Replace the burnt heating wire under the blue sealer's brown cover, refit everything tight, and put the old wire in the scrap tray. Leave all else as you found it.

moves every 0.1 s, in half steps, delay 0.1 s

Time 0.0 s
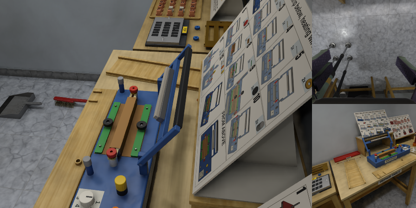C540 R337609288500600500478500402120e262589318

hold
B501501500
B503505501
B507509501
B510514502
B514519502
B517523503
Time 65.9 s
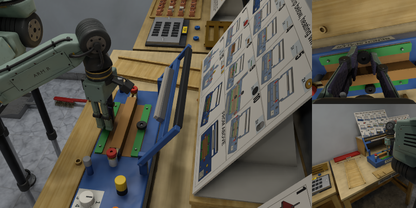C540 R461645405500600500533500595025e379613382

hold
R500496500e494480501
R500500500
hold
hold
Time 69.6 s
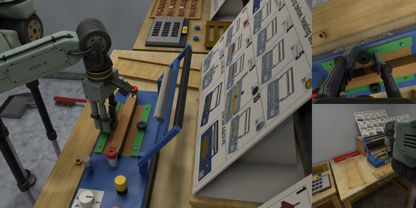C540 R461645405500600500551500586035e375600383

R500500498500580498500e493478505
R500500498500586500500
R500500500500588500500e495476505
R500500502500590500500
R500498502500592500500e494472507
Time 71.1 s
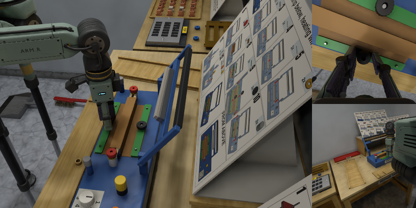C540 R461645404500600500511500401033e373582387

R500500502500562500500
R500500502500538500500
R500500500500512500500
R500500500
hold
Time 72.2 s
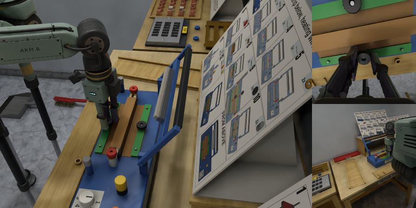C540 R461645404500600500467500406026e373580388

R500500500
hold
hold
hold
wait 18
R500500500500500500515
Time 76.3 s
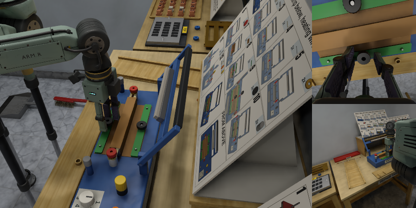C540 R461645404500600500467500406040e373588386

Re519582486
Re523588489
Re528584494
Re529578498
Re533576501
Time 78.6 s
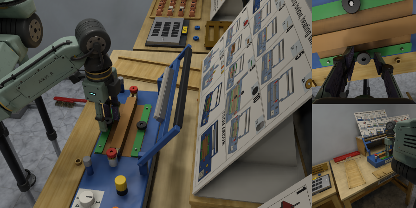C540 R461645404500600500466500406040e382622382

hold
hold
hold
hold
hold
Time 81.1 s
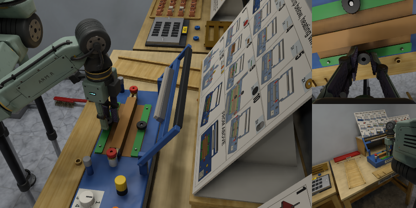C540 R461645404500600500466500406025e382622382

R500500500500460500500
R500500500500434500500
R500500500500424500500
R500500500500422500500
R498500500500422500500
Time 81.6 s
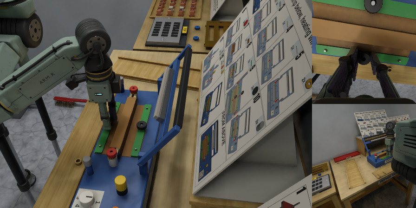C540 R461645404500600500508500400025e383624383

R498500500500422500500
R500500500500420500500
R500500500500422500500
R500500500500422500500
R500500500500422500500
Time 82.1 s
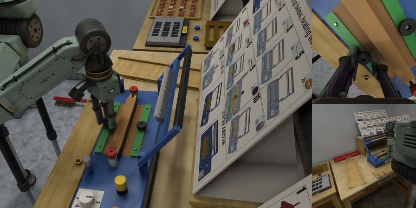C540 R461645405500600500573500432025e384624383

R500500500500422500500
R500500500500422500500
R500500500500422500500
R500500500500422500500
R500500500500422500500
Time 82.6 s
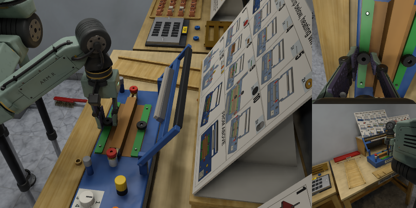C540 R461645405500600500600500500025e384624383

R500500500500420500500
R500500500500422500500
R500500500500422500500
R500500500500420498500
R500500500500420498500
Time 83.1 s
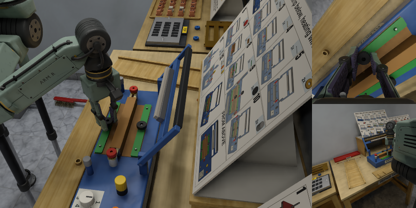C540 R461645405500600500574500568025e384624383

R500500500500430500500
R500500500500462500500
hold
hold
hold
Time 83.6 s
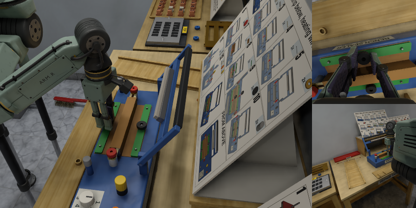C540 R461645405500600500535500594025e383624383

hold
R500498500
Re496488499
R500500500e500498500
hold
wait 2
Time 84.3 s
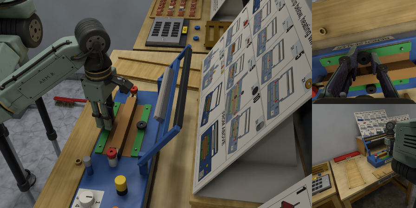C540 R461645405500600500535500594025e383624382

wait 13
R500500500500500500515e496490499
hold
hold
hold
hold
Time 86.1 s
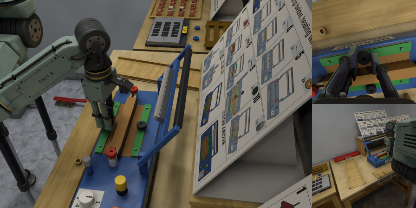C540 R461645405500600500535500594025e383623382

hold
hold
hold
hold
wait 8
R502500500500526500493e482460496
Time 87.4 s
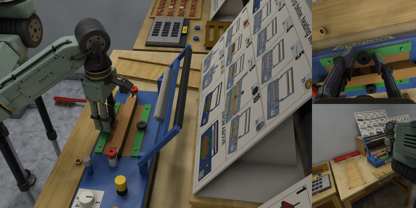C540 R461645405500600500535500594040e383623382

R502500500500554500500e466416495
R500498500500568500500e461388502
R500498500500576500500e468396507
R498498498500580498500e480434508
R496500499500584498500
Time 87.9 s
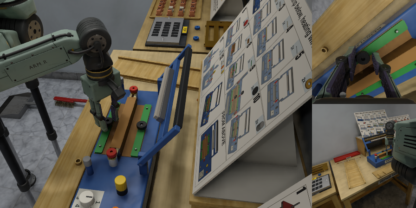C540 R461645405500600500579501561033e376602383

R498500500500586500500e493478505
R500500500500590500500
R502498500500592500500e495474505
R500498498500594500500
R500500500500594500500e495474505
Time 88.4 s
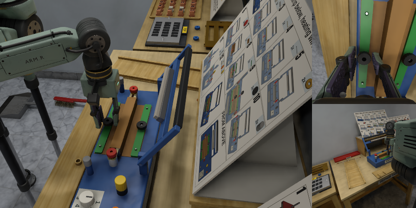C540 R461645405500600500598500481033e374594384

R500502500500592500500
R500500500500592498500e494472507
R500500500500590500500e497482505
R500500500500588500500
R500500500500586500500
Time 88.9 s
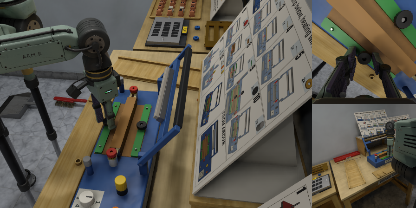C540 R461645405500600500548500412033e373588385

R500500500500580500500
R500500500500576500500e499476506
R500500500500570500500
R500500502500562500500e496476507
R500500502500538500500
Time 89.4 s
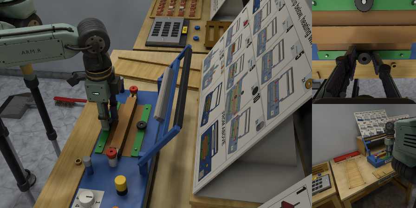C540 R461645405500600500478500403033e373583387

hold
hold
R500500500500500500467
hold
hold
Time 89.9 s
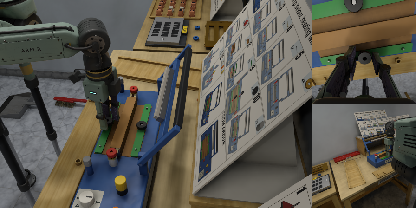C540 R461645405500600500467500405031e373581388

hold
R500500502
hold
hold
hold
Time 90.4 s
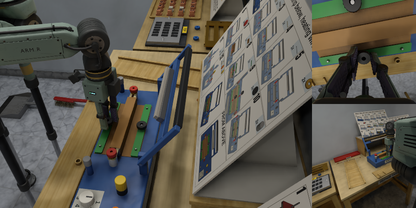C540 R461645405499600499467499405025e373581388

R500500500
hold
hold
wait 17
R500500500500500500514
hold
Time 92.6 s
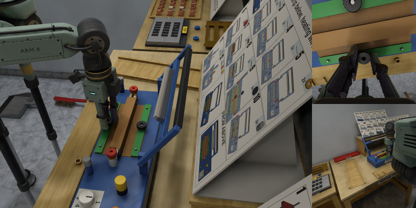C540 R461645405499600500467499405025e373581388

hold
hold
hold
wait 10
Re503536488
Re505568479
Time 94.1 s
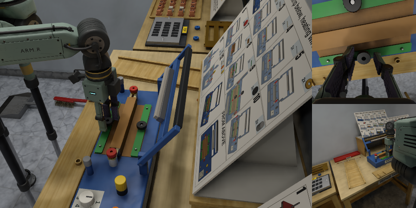C540 R461645405499600500467499405039e373581388

Re509578479
Re514578483
Re518578485
Re521574490
Re524576493
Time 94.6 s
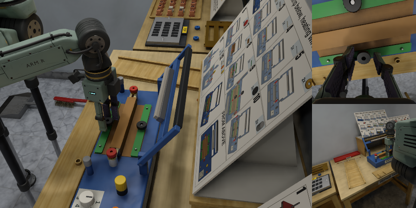C540 R461645405500600500467500405039e375601383

Re527576498
Re523560499
hold
hold
hold
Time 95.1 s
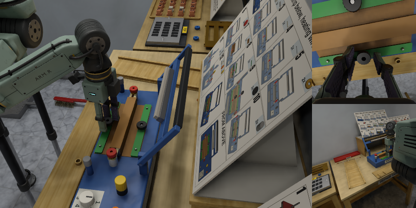C540 R461646405500600500467500405039e380618382

hold
hold
hold
R500500500500502500500
hold
R500500500500502500500
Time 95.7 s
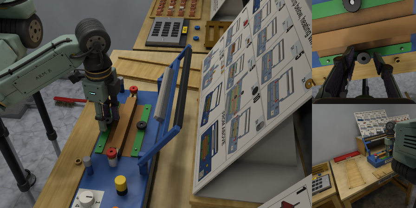C540 R461645405499600500467499406039e380617382

hold
hold
hold
hold
hold
hold
hold
R500500500500500500461
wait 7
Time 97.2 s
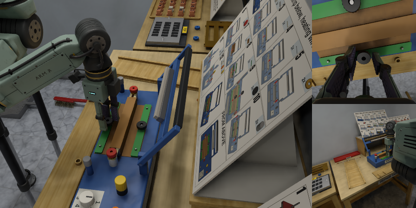C540 R461645405499600500466499406030e380617382

hold
hold
hold
hold
hold
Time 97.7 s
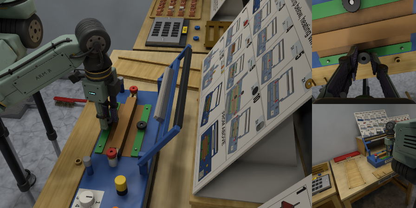C540 R461645405499600500466499406025e380617382

hold
hold
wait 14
R500500500500488500500
R500500500500458500500
R500500500500432500500
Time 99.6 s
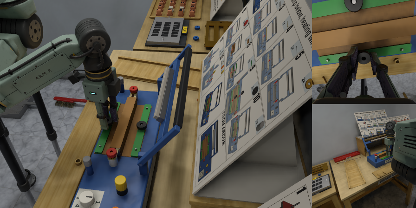C540 R461645405499600500474499404025e380617382

R500500500500422500500
R500500500500422500500
R500500500500422500500
R500500500500422500500
R500500502500420500500
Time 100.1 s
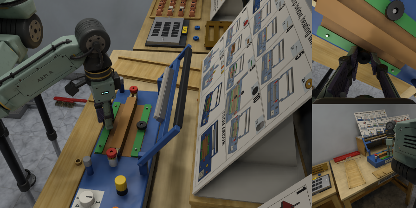C540 R461645404500600499545499411025e382621382

R500500500500422500500
R500500500500422500500
R500500500500420500500
R500500500500422500500
R500500502500422500500
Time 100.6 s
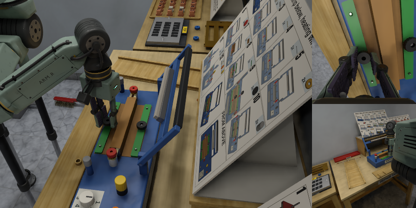C540 R461645404500600499594499465025e383624382

R502500500500422500500
R502500500500424500500
R500500500500422500500
R500500500500422500500
R500500500500422500500
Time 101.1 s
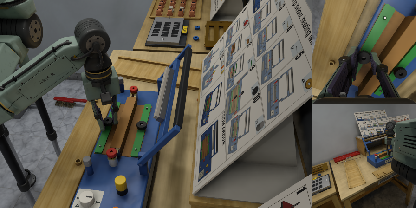C540 R461645404501600500592499538025e383625383

R500500502500422500500
R500500502500420500500
R500500502500422500500
R500500500500434500500
R500500500500466500500
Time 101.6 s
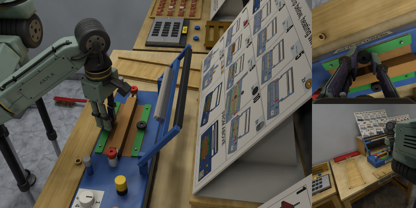C540 R462645405501600500544500590025e383625383

R500500500500488500500
hold
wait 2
R500498500
Re496488499
R500500500e500498500
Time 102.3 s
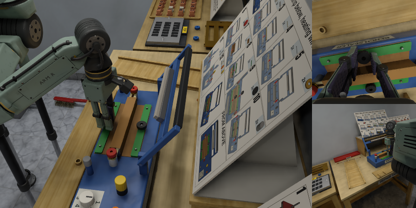C540 R462645405501600500534499594025e383625383

hold
hold
hold
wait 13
R500500500500500500515e496490499
hold
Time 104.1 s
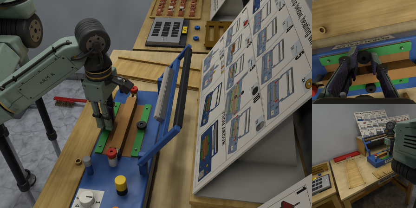C540 R462645405501600500534499594025e383624383

hold
hold
hold
hold
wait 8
R500500500500526500493e482460496
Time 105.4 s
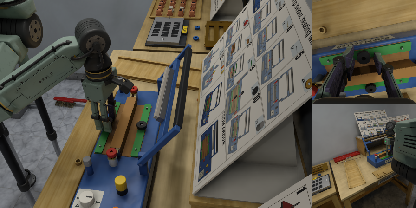C540 R462645405501600500534499594040e383623382

R500500500500554500500e462416496
R498498498500570500500e459392501
R500500498500576500500e466394507
R500502500500582500500e480434508
R500498500500586498500
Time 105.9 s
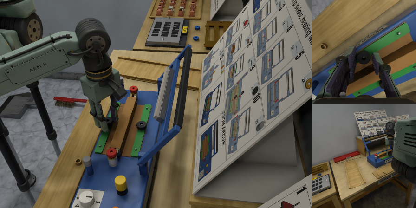C540 R462645405500600500574500568033e376603382

R500498500500588498500e493478505
R500500500500590500500
R500502498500590500500e497474503
R500500498500592500500
R500500500500594500500e497472505
